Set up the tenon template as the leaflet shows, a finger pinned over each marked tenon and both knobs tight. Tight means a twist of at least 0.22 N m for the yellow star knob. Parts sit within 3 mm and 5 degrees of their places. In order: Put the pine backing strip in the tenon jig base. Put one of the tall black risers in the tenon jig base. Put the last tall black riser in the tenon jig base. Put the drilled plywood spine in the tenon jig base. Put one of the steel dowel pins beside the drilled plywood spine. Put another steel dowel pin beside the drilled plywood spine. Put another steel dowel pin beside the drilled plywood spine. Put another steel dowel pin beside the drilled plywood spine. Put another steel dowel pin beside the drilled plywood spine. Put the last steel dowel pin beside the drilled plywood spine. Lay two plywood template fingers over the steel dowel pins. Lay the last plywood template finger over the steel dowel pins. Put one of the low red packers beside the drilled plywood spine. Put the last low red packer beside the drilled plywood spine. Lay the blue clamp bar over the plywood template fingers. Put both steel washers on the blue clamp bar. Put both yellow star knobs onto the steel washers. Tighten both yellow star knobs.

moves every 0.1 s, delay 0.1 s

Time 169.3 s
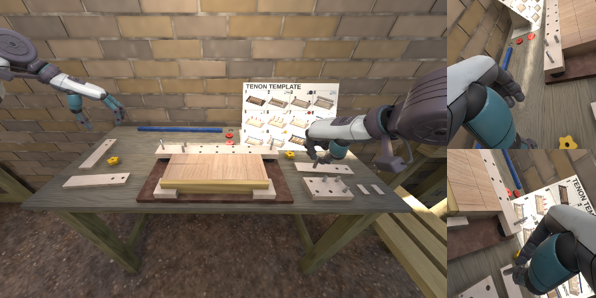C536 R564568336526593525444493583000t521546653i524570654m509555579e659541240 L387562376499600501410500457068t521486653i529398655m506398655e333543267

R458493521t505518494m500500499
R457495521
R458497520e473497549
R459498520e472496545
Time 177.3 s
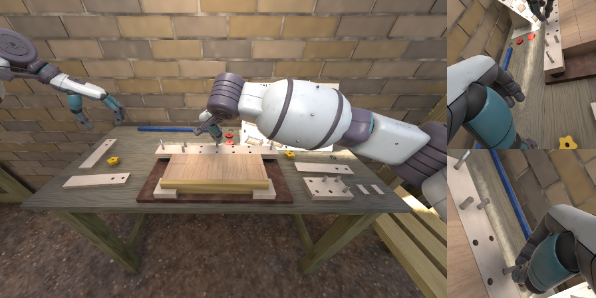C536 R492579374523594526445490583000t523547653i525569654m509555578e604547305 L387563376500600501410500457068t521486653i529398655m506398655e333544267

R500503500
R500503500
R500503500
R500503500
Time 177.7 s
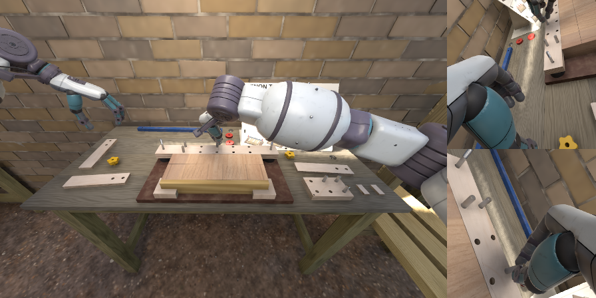C536 R492580374523594526445490583000t523547653i525569654m509555578e604547305 L387563376500600501410500457068t521486653i529398655m506398655e333544267

R500504500
R500504500
R501504500
R501503500
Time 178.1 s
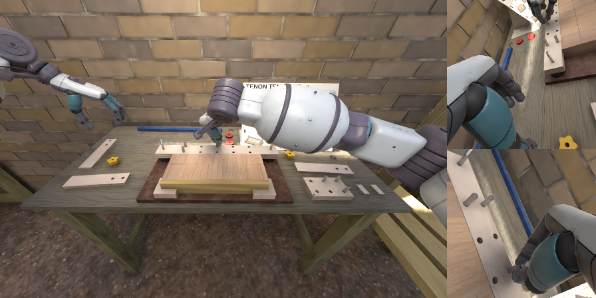C536 R492582374523594526445490583000t523547653i525569654m509555578e604549305 L387563376500600501410500457068t521486653i529398655m506398655e333544267

R500503500
R500503500
R500503500
R500503500
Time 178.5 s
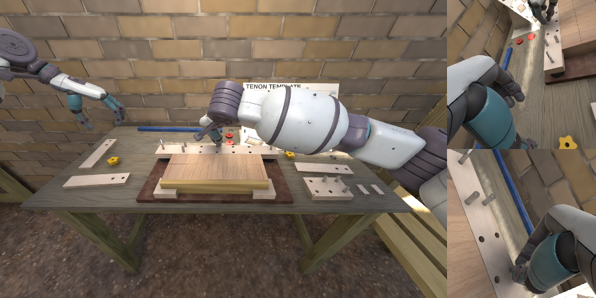C536 R492583374523594527445490583000t523547653i525569654m509555578e604549305 L387563376500600501410500457068t521486653i529398655m506398655e333544267

R500504500
hold
hold
hold
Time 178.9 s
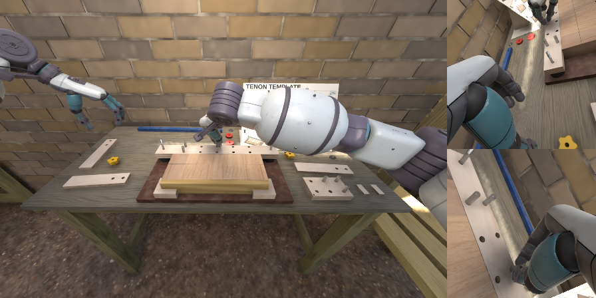C536 R492583374523594527445490583000t523547653i525569654m509555578e604549305 L387563376500600501410500457068t521486653i529398655m506398655e333544267

hold
R501503501
R501502501t502513495i502487495
Rt501504499i501496499
Rt500499500i500501500
R500501500
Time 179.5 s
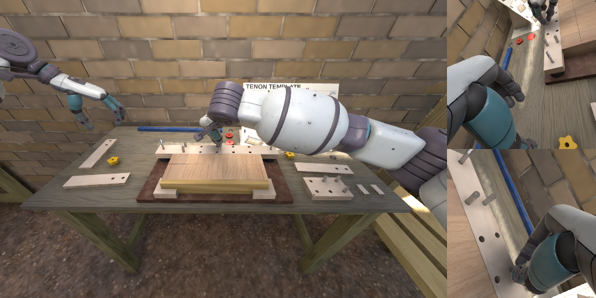C536 R492583374523594527445490583000t522546653i525570655m509555578e604549305 L387563376500600501410500457068t521486653i529398655m506398655e333544267

Ri500501500
Rt501499500
Rt501497500i500503500
Rt500492500i499507500m500499503
Rt499491500i498509500m500500507
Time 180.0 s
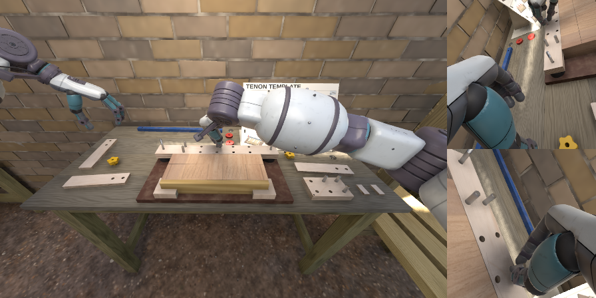C536 R492583374523594526445490583000t523544653i525572655m509555579e604549305 L387563376500600501410500457068t521486653i529398655m506398655e333544267

Rt499494500i499506500m500500507
Ri499503500m500500505
hold
Rm500500503
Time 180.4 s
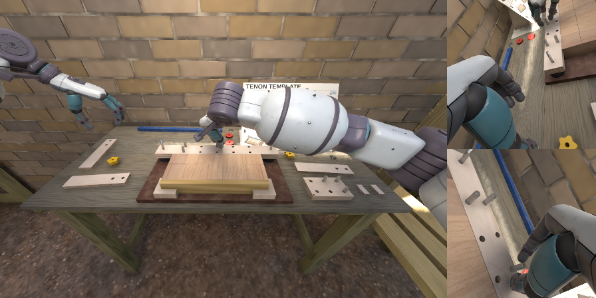C536 R492583374523594526445490583011t522536653i523580655m509555588e604549305 L387563376500600501410500457068t521486653i529398655m506398655e333544267

hold
Rm499500503
Rm499500503
Rt499500500
Rm500500503
R500498500
R500494500
R500486501m500500501
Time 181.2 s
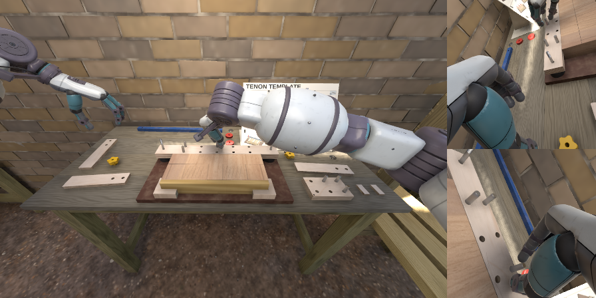C536 R492582374523594526445490583011t521536653i523580655m508554592e604549305 L387563376500600501410500457068t521486653i529398655m506398655e333543267

R500480500
R506475495500500499500
R515475489499500498500
R526480484499500498500
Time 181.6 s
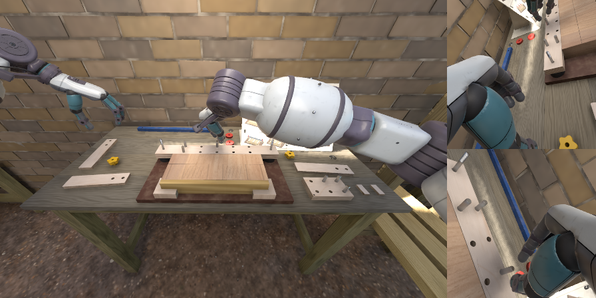C536 R494574373524594526444491583011t521536653i523580655m508554593e606544304 L387563376500600501410500457068t521486653i529398655m506398655e333543267

R533486480499500498500e528489484
R537492478e534492479
R539495476
R539496476
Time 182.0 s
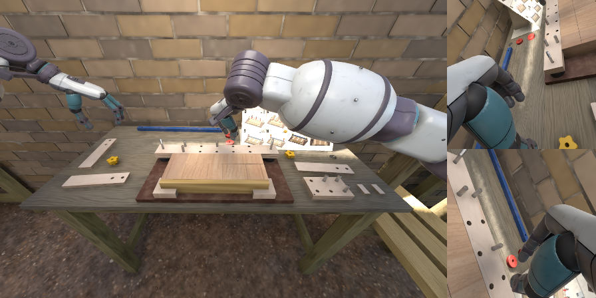C536 R507568364526593526444492583011t521536653i523580655m508554593e619541296 L387562376500600501410500457068t521486653i529398655m506398655e333543267

R539498476
R539499478e534499469
R539500478e533498467
R540500480e532499465
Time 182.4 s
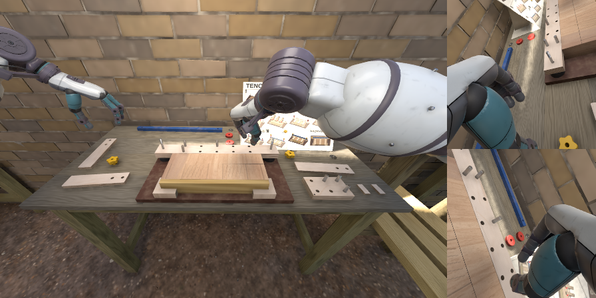C536 R524567354525593526444492583011t521536653i523580655m508554593e634541282 L387562376500600501410500457068t521486653i529398655m506398655e333543267

R540499481e532500463
R542500484e531500460
R543500487e529500459
R543502489e528501457
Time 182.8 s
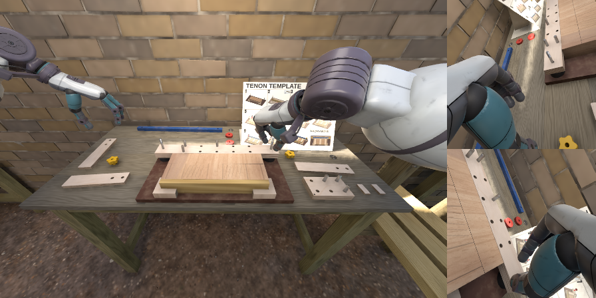C536 R540567347526593526444492583011t521536653i523580655m508554593e647542266 L387562376500600501410500457068t521486653i529398655m506398655e333543267

R544504490e526502456
R544505492e524501455
R544507492e521502455
R543509492e518501455
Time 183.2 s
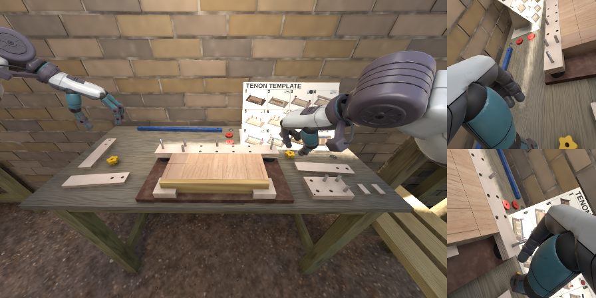C536 R558568343526593526444493583011t521536653i523580655m508554593e657542247 L387562376500600501410500457068t521486653i529398655m506398655e333543267

R542513492
R541516493
R539519493
R534523494
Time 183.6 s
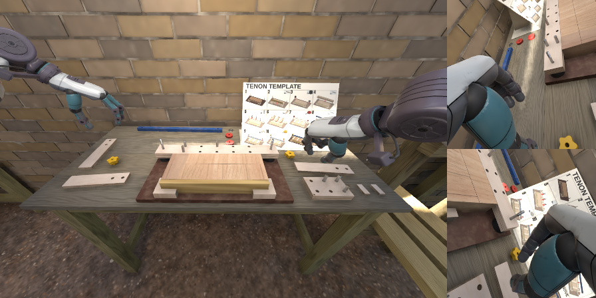C536 R576574340526593525444493583011t521536653i523580655m508554593e663544229 L387562376500600501410500457068t521486653i529398655m506398655e333543267

R526527494
R516529496
R507528499
R502523500
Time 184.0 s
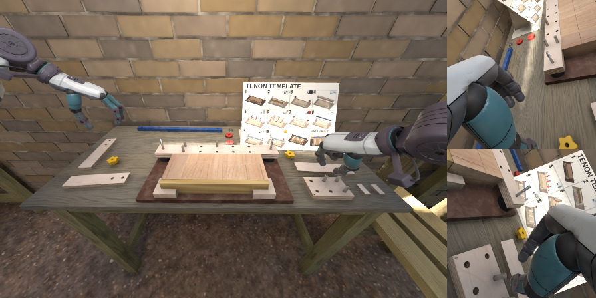C536 R585585337526593525444493583011t521536653i523580655m508554593e664546220 L387562376500600501410500457068t521486653i529398655m506398655e333543267

R500518500
R500512500e500499499
R500508500
hold
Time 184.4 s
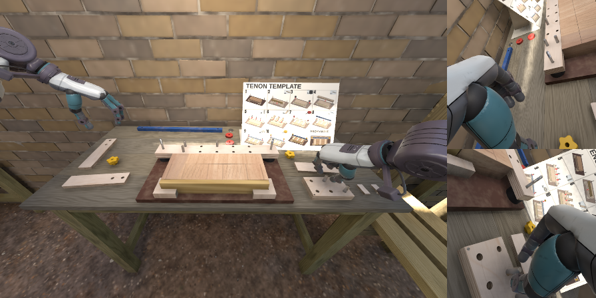C536 R585592338526593525444493583011t521536653i523580655m508554593e665546219 L387562376500600501410500457068t521486653i529398655m506398655e333543267

hold
R500501500
hold
hold
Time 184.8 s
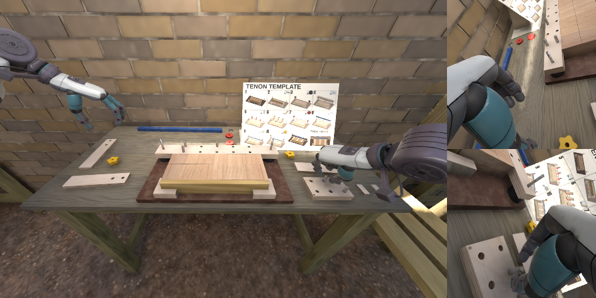C536 R586593338526593525444493583011t521536653i523580655m508554593e665547219 L387563376500600501410500457068t521486653i529398655m506398655e333543267

hold
Rt500502500i500497500
Rt500504500i500495500
hold
Rt500503500i501495500
Rt500503500i501495500
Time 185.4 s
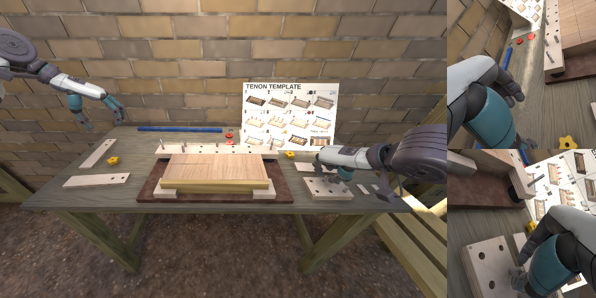C536 R586593338526593525444493583005t521540653i524576655m508554593e665547219 L387562376500600501410500457068t521486653i529398655m506398655e333543267

Ri501495500
Rt500503500i500495500
Rt500503500i500495500
Rt500499500i500498500
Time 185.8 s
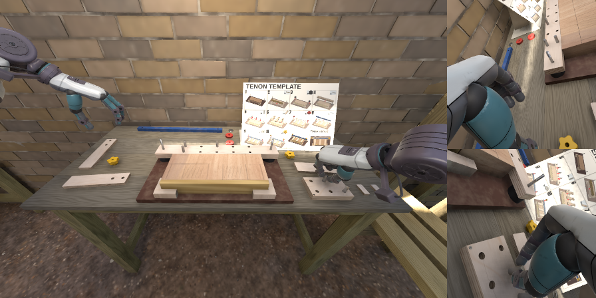C536 R586593338526593525444493583000t521542653i524570655m508554593e665547219 L387562376500600501410500457068t521486653i529398655m506398655e333543267

Rt501507498i502492497m500500498
Rt502516494i503484493m500499496
Rt503523492i504479491
Rm500500496
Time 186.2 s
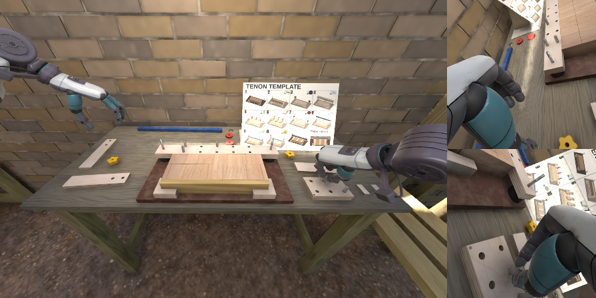C536 R586593338526593525444493583000t521543652i525567654m508554590e665547219 L387562376500600501410500457068t521486653i529398655m506398655e333543267

Rm500500496
Rm500500496
Ri501480491m500500496
hold
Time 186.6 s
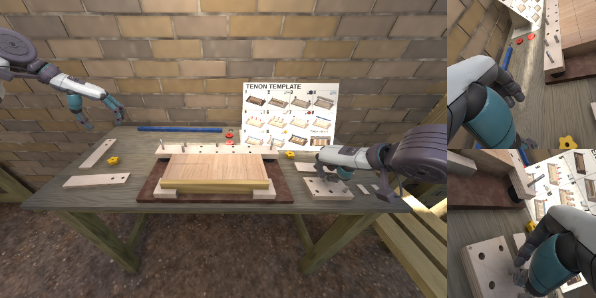C536 R586593338526593525444493583000t520544652i528567654m508554585e665547219 L387562376500600501410500457068t521486653i529398655m506398655e333543267

R500499499m500500496
R500498500
R500497500t506521493m500500497
R501495500m500501498
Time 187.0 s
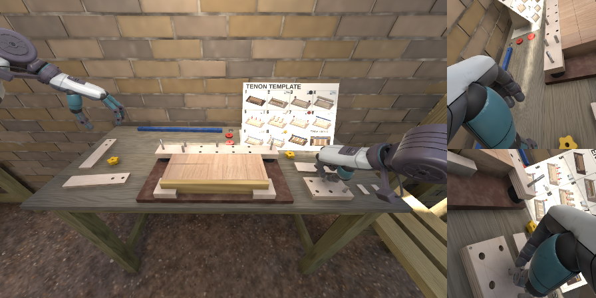C536 R585593338526593525444493583000t520544652i525567654m508554581e665547219 L387562376500600501410500457068t521486653i529398655m506398655e333543267

R501491500
R501484500m500502498
R499476501
R496469503
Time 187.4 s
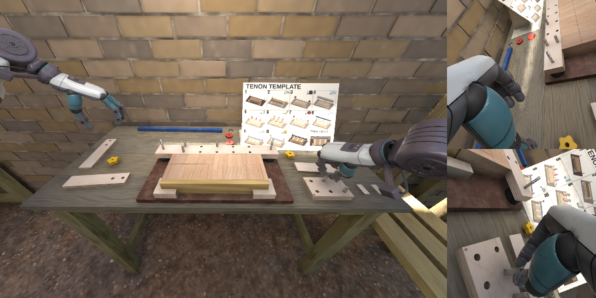C536 R586588337526593525444493583000t520544652i525567654m508556579e665545219 L387562376500600501410500457068t521486653i529398655m506398655e333543267

R489467505
R479467508
R470472510e491494538
R464478510t506522492i503481492
